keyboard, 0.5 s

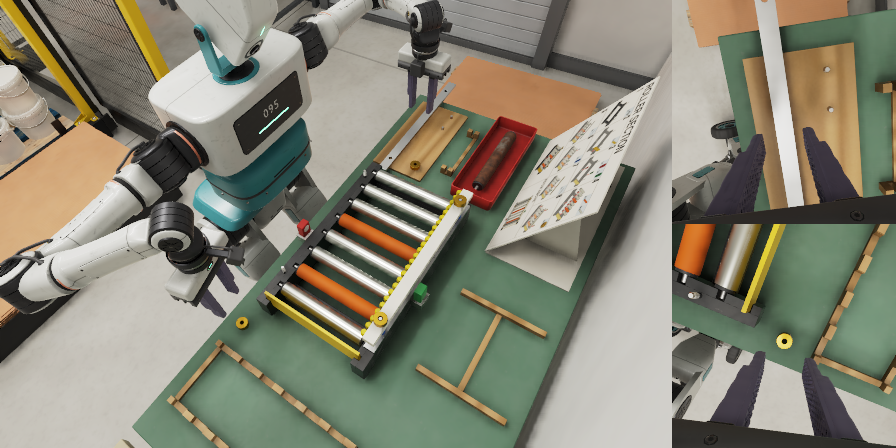R -299 751 360, 0 100 0, -35 0 -94, 43. L 160 805 962, 1 100 0, 81 0 -58, 44. Base. Camera 885, -8 81 57, 99 10 0

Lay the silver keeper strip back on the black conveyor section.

L> f22 x6
